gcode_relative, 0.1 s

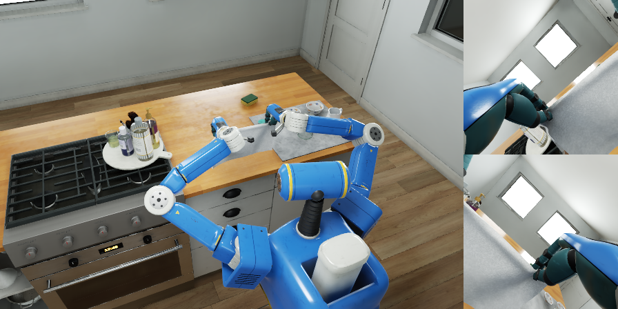R 565 -119 1254, 50 0 -87, 87 0 50, 0, tips 9 36 124, 21 46 124, 7 53 127. L 566 115 1255, 50 0 -87, -87 0 -50, 0, tips 21 -39 125, 22 -53 127, 4 -47 123. Base. Camera -487 518 2147, 68 -30 -67, -40 -92 1

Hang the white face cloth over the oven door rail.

T1 G91 G1 X0.0 Y0.5 Z0.0
T2 G91 G1 X0.0 Y0.5 Z0.0
M100 (base) -5.3 32.4 -0.1
